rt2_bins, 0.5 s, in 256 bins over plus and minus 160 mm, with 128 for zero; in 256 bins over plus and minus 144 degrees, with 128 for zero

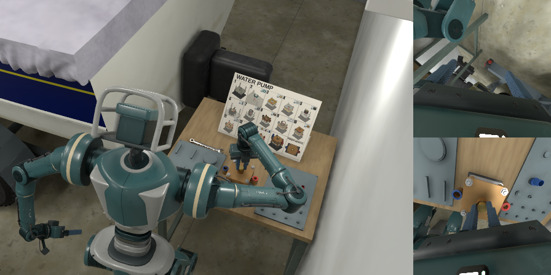R 374 -300 943, 0 0 -100, 38 -93 0, 20. L 82 390 557, 61 -46 -64, 18 87 -46, 110. Base. Camera -761 -391 2283, 67 15 -72, 27 -96 6

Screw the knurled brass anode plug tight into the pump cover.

0 128 128 129 128 128 71 221 128 128 128 128 128 128 0 128 128 128
